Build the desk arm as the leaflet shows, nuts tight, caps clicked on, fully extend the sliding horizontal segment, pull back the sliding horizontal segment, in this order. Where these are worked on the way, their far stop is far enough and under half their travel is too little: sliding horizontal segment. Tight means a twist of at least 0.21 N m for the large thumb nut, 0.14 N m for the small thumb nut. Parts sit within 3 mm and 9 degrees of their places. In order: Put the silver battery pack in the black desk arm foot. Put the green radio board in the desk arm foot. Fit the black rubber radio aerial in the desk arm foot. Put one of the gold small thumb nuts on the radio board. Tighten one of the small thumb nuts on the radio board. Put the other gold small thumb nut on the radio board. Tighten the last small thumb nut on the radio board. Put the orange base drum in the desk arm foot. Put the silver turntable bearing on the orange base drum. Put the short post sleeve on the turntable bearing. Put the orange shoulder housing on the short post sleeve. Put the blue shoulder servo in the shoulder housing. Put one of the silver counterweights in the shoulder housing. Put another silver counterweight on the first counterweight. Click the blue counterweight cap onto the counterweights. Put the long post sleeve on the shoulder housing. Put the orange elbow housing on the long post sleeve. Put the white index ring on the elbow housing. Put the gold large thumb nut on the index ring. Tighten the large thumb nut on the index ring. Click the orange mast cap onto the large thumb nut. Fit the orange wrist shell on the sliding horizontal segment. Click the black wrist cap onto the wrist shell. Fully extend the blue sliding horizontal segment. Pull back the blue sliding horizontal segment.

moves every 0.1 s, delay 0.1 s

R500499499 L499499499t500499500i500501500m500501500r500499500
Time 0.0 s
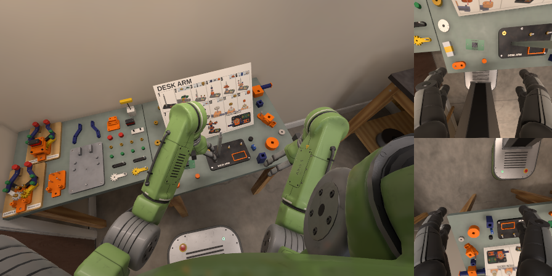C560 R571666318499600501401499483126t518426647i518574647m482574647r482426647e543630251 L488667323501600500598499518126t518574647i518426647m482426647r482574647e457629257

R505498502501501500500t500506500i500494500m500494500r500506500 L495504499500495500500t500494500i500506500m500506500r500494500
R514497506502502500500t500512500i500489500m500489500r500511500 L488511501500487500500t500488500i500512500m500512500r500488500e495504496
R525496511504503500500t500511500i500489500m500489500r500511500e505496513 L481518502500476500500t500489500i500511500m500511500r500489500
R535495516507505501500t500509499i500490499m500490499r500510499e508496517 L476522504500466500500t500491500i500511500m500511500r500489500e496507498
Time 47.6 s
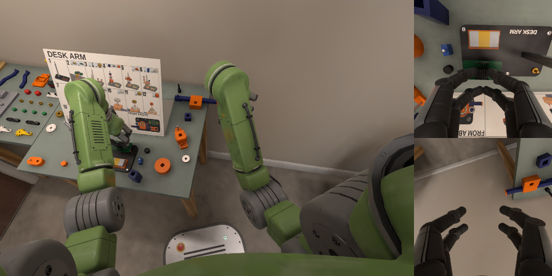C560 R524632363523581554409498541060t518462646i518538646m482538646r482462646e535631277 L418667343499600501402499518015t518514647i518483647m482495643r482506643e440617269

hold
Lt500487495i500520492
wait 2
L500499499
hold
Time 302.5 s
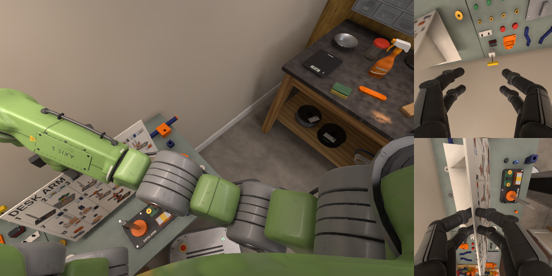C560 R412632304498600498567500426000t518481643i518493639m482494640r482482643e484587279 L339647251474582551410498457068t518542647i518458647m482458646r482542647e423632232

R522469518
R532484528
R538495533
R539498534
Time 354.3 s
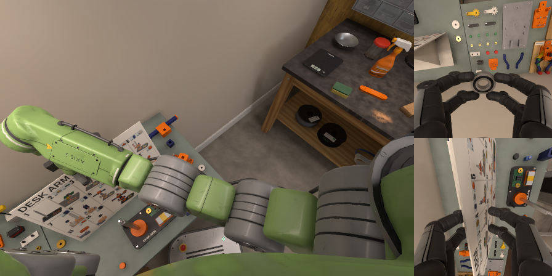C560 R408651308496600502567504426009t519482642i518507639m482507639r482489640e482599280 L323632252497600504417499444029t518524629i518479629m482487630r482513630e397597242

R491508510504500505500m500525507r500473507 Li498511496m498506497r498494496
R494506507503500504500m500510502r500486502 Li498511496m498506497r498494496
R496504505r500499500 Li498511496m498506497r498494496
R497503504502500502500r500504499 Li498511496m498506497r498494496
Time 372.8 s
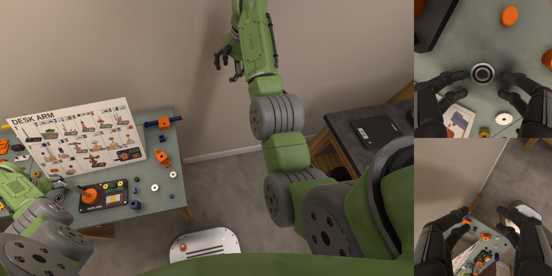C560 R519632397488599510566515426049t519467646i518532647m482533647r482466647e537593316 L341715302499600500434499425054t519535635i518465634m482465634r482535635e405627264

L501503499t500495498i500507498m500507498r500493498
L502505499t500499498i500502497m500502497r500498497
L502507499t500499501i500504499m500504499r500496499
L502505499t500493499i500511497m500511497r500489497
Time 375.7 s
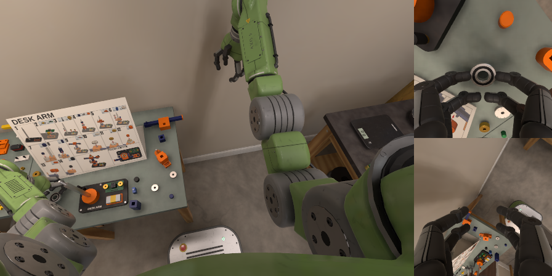C560 R519632397488599510566515426049t519467646i518532647m482533647r482466647e538593316 L341712302499600500434499425036t519525631i518474631m482490625r482510625e406627263

L504473498500497500500
L509458498500491500500
L515450497500484500500
L519443497500477500500
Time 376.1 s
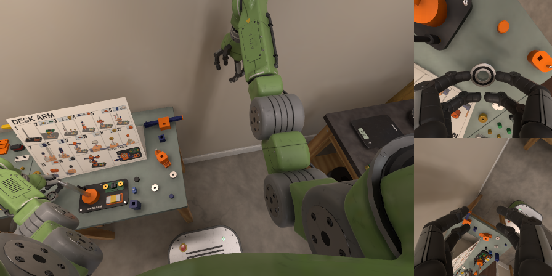C560 R520632396488599510566515426049t519467646i518532647m482533647r482466647e538593316 L343700302498600500440499420035t519525631i518474631m482490625r482510625e411628260

L522441497500472499500
L523439499499468499500
L524439500499465499500
L527441499499465499500
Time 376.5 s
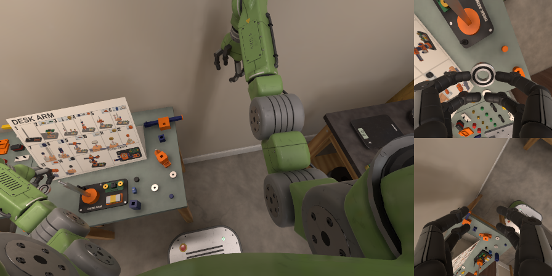C560 R519632397488599510566515426049t519467646i518532647m482533647r482466647e537593316 L351676301498600499477499403035t519525631i518474631m482490625r482510625e417626258

L532446497500467499500
L541460495500471499500
L548478494499475499500
L542495494499483499500
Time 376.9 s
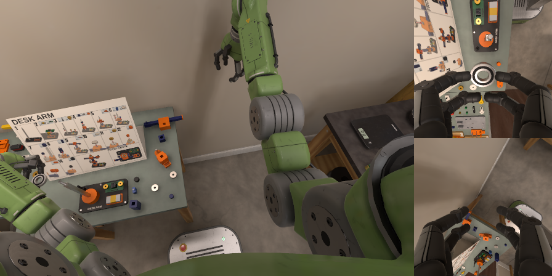C560 R519632397488599510566515426049t519467646i518532647m482533647r482466647e537593316 L366657299498600499520500402035t519525631i518474631m482490625r482510625e427622255

L530505496499490499500
L516507498
hold
L501501499500500499500
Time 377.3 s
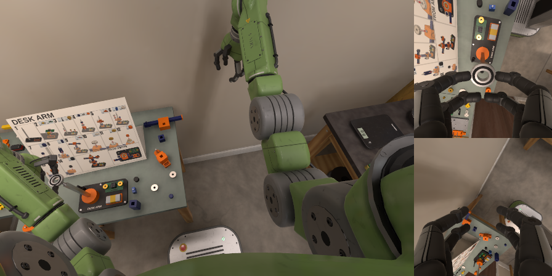C560 R519632397488599510566515426049t519467646i518532647m482533647r482466647e537593316 L376658298498600498533499406035t519525631i518474631m482490625r482510625e431624252

hold
hold
hold
hold
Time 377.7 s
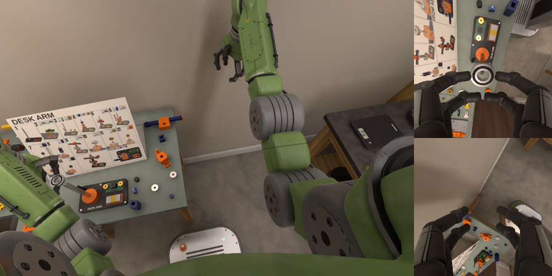C560 R519632397488599510566515426049t519467646i518532647m482533647r482466647e537593316 L376658297499600498533498406035t519525631i518474631m482490625r482510625e432624252

hold
hold
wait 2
L500499499
L500500499
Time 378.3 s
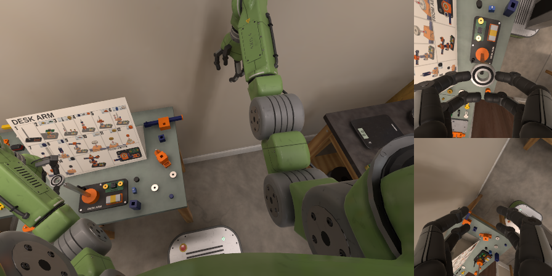C560 R519632397488599510566515426049t519467646i518532647m482533647r482466647e537593316 L376658297499600498533498406035t519525631i518474631m482490625r482510625e432624252

hold
hold
hold
L499502500t499490496i501516494m500498501r500502501
L498505501t499491497i501514495m500496502r500504502
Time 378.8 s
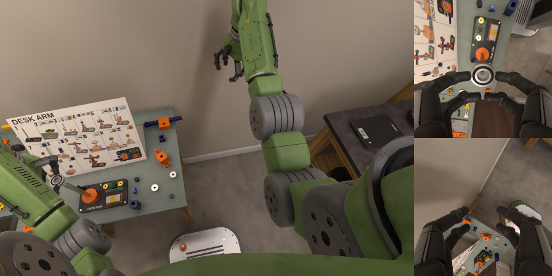C560 R519632397488599510566515426049t519467646i518532647m482533647r482466647e537593316 L376659298499600498533498406035t519525631i518474631m482490625r482510625e431624252

L498509500t500492497i501513495r500504502e498503501
L499512499i501512496m500497502r500504502e500503499
L500514499t500492497i501512496r500502501e502504498
L500513499500500502500i501513495e504505498
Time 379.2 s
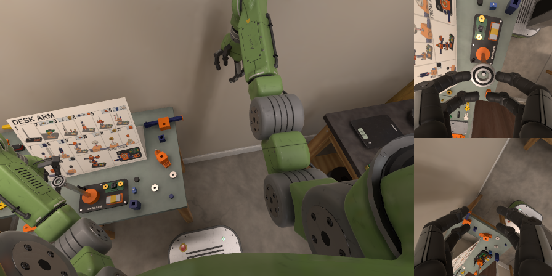C560 R519632397488599510566515426049t519467646i518532647m482533647r482466647e537593316 L375663298499600498533498406036t519526631i518474631m482486627r482514627e432626252

L501510499499500505500t500491496i501514494m500501499r500499499
L501507499498500507500t500490496i501516494m500502499r500498499
L502506499497500508500i501516494m500503499r500497499
L502506499497500509500t500489496i501517493m500503499r500497499
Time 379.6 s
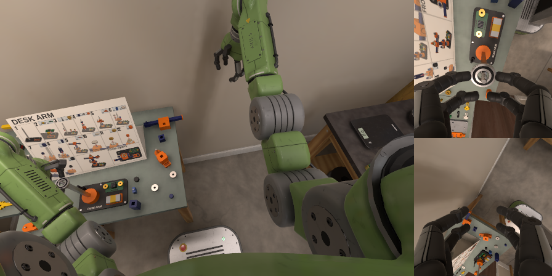C560 R519631397488599510566515426049t519467646i518532647m482533647r482466647e537593316 L374667298492600496533498406036t518526631i518474631m482487627r482513627e434628251

L502509499496500513500t500489495i501516493
L501513499494500516500i501516494
L501514500493500518500i501514494m500499500r500501500
L501514500494501518500t500491496i501513495m500498501r500502501
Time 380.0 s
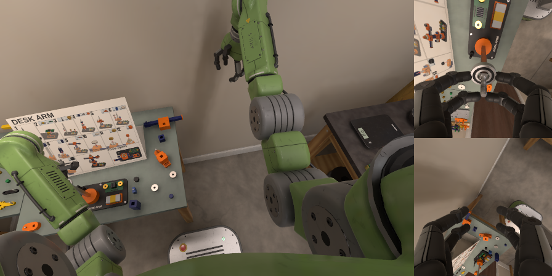C560 R519631397488599510566515426049t519467646i518532647m482533647r482466647e537593316 L374671298474596488533498406035t518526632i518475631m482489626r482511626e440633248

L501514500494501518500i501513495m500497501
L501515500494500518500t500491496i501512496r500502501
L502515500494500518500i501512496
L501516500495500517500
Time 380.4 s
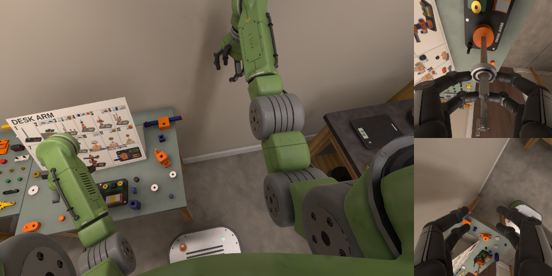C560 R519631397488599510566515426049t519467646i518532647m482533647r482466647e537593316 L374677298450585480533498406035t518526632i518475631m482487627r482513627e444638244

L501520500497500512500t500490496i501513495
L500525500498500506500i501514495m500501500r500499500
L500531499i501514494m500502499r500498499
L499534499t500489495i501514494
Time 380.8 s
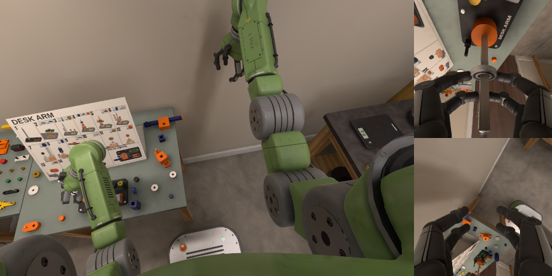C560 R519631397488599510566515426049t519467646i518532647m482533647r482466647e537593316 L374685298439575476534498406035t518526631i518475631m482487627r482513627e446640243

L500532499
L500527498t500489496i501513495
L501520499
L501514499
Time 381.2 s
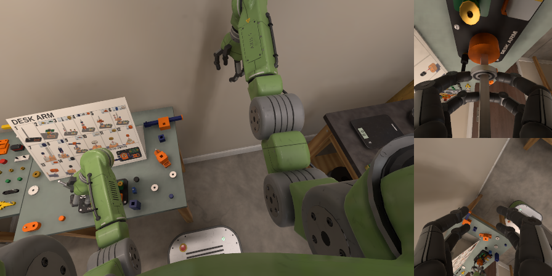C560 R519631397488599510566515426049t519467646i518532647m482533647r482466647e537593316 L374698298439575476534497406035t518526632i518475630m482488626r482512626e446642244

L501509500t500490496m500499501r500501501
L500507499i500512496m500498501
L500504499r500502501
Lt501491496
